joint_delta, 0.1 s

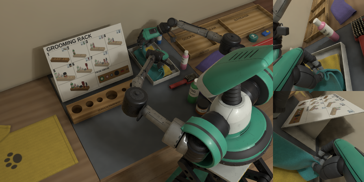R joints 89 45 -75 61 118 -47 -63, 718 -225 79, 32 15 -94, 47 83 30, 1, tips 19 41 123, 21 59 125, 4 55 124, -12 52 122, -27 54 109. L joints 109 10 -101 80 99 -39 -18, 542 -167 81, 19 -6 -98, -13 99 -8, 1, tips 13 -41 123, 21 -57 126, 4 -57 126, -12 -51 121, -28 -53 110. Torso joints 173. Base. Camera -115 798 1272, 41 -48 -77, -74 -67 3

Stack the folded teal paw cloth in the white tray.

R495507496496492493499499t497512495i500490497m500498499r500500500l500500500 L490480492489481514512499t504487495i499510496m501505497l500500500
